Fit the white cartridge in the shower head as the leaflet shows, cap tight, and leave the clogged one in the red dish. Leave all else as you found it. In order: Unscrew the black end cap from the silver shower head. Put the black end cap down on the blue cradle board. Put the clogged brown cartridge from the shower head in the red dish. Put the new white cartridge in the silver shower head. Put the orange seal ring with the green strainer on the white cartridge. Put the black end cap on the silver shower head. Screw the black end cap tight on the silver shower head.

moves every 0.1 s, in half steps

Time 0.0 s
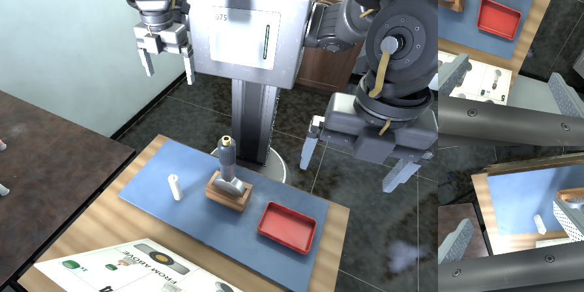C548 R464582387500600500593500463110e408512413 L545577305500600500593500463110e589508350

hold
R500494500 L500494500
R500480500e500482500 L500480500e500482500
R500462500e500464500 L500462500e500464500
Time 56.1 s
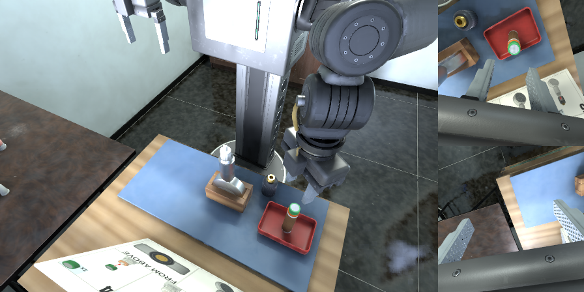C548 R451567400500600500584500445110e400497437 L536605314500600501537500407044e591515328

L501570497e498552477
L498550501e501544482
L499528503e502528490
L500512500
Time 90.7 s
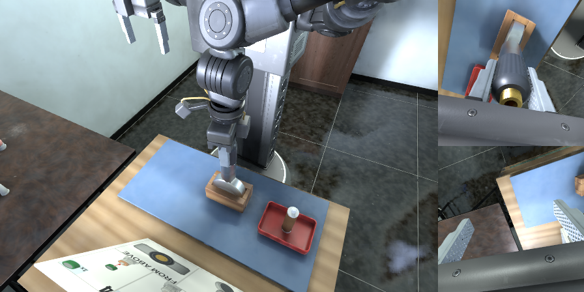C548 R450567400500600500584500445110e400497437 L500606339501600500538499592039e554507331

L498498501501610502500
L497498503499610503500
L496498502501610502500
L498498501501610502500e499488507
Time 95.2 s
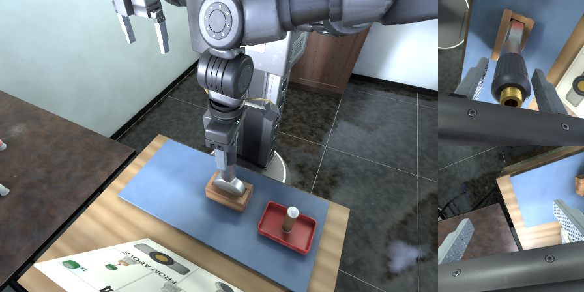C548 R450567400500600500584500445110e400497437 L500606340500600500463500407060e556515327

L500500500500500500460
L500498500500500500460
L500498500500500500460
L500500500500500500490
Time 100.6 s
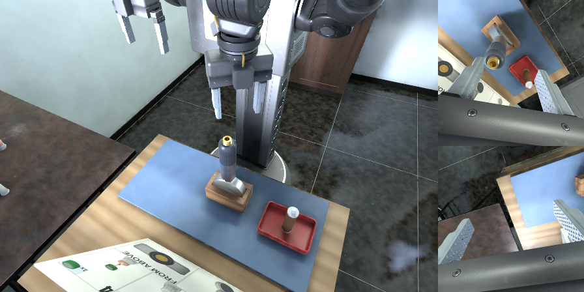C548 R450567400500600500584500445110e400497437 L507578349500600500599500517070e568488344

L567494575e554486517
L556496565
L546496554
L532498536
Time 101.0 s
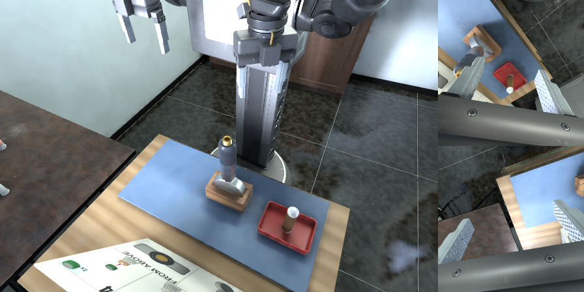C548 R450567400500600500584500445110e400497437 L519577362500600499598500517070e578485348

L521500521
L509500509
hold
hold
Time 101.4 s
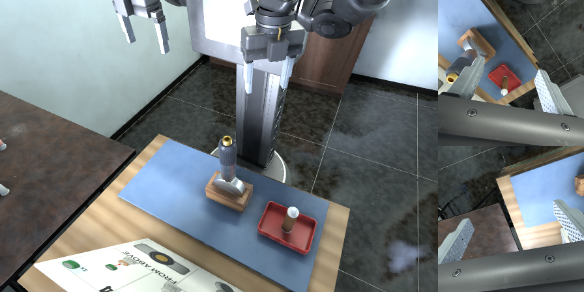C548 R450567400500600500584500445110e400497437 L522577364500600500599500517070e580485348

hold
hold
hold
hold
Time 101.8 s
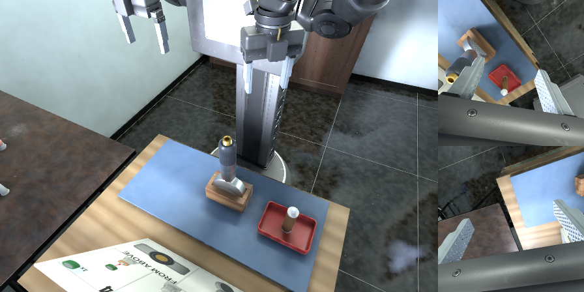C548 R450567400500600500584500445110e400497437 L522577364501600500599499517070e580485348

hold
hold
hold
hold
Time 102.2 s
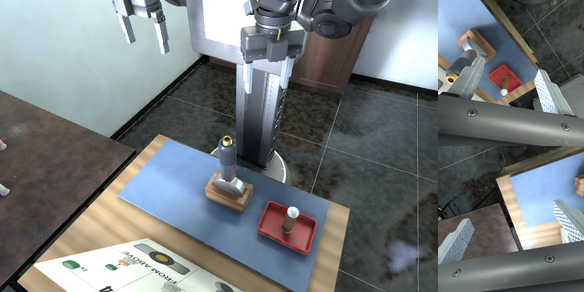C548 R450567400500600500584500445110e400497437 L522577364501600500598499517070e580485348

done
